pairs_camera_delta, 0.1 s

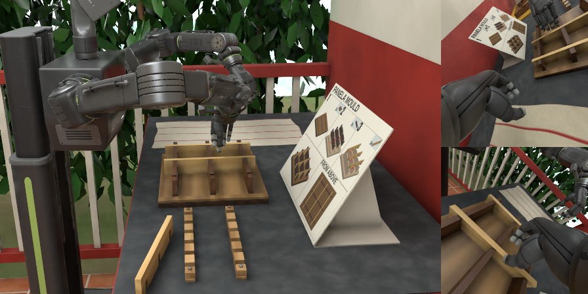R -8 -4 1472, -5 94 33, -20 -34 92, 28, tips 13 19 105, 18 59 105, 3 59 105, -10 60 102, -23 62 92. L 65 -152 1736, 2 94 34, -60 -26 75, 28, tips 12 -19 105, 18 -59 106, 3 -60 105, -10 -60 102, -23 -61 92. Base. Camera 1392, -1 -94 -34

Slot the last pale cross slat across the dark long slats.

R: position x=-3 y=-1 z=-22 rotation rx=+0.0 ry=+3.2 rz=+0.0 thumb thumb_x=+0 thumb_y=+0 thumb_z=+0 index index_x=+0 index_y=+0 index_z=+0 middle middle_x=+0 middle_y=-1 middle_z=+0 ring ring_x=+0 ring_y=+0 ring_z=+0 little little_x=+0 little_y=+0 little_z=+0 | L: position x=+0 y=+0 z=+0 grip=-1 thumb thumb_x=+0 thumb_y=+0 thumb_z=+0 index index_x=+0 index_y=+0 index_z=+0 middle middle_x=+0 middle_y=+0 middle_z=+0 ring ring_x=+0 ring_y=+0 ring_z=+0 little little_x=+0 little_y=+0 little_z=+0 | base forward=+0 left=+0 turn_left=+0.0
